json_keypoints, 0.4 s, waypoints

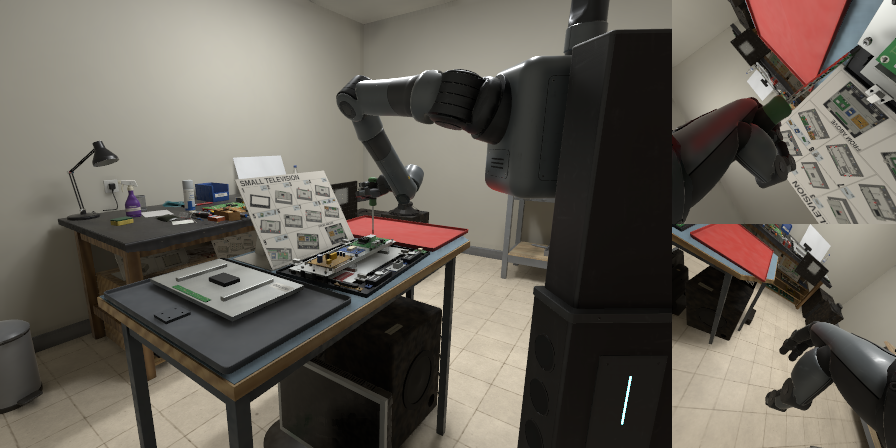R 470 -516 184, 0 0 -100, 84 54 0, 63, tips 16 7 123, 27 86 125, 6 86 125, -16 86 121. L 607 408 189, 2 99 -15, -98 5 19, 0, tips 23 -35 95, 24 -40 68, 6 -38 65, -13 -37 59. Base. Camera -683 453 370, 98 1 -22, 1 -100 -1
{"right": {"points": [469.6, -516.4, 303.9, 434.9, -538.7, 183.9, 504.1, -493.8, 183.9], "thumb": [16.5, 7.1, 123.4], "index": [27.1, 86.0, 124.7], "middle": [5.6, 86.2, 124.8], "ring": [-16.1, 86.0, 121.2]}, "left": {"points": [604.3, 289.6, 207.3, 596.9, 408.7, 191.0, 616.4, 407.7, 187.1], "thumb": [22.6, -34.8, 94.6], "index": [24.4, -40.4, 68.4], "middle": [5.6, -38.4, 65.1], "ring": [-13.0, -37.2, 59.4]}, "base": [0.0, 0.0, 0.000]}

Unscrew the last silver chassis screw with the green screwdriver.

{"right": {"points": [469.5, -516.2, 303.5, 435.2, -538.5, 183.5, 503.9, -493.8, 183.5], "thumb": [16.7, 7.7, 123.4], "index": [27.3, 85.3, 124.7], "middle": [5.6, 86.8, 124.6], "ring": [-16.3, 86.0, 121.2]}, "left": {"points": [581.2, 292.0, 206.3, 626.5, 402.4, 190.5, 643.7, 393.0, 186.6], "thumb": [22.7, -36.1, 93.7], "index": [24.4, -40.9, 66.2], "middle": [5.6, -40.0, 59.7], "ring": [-13.0, -38.3, 57.8]}, "base": [0.0, 0.1, 0.000]}
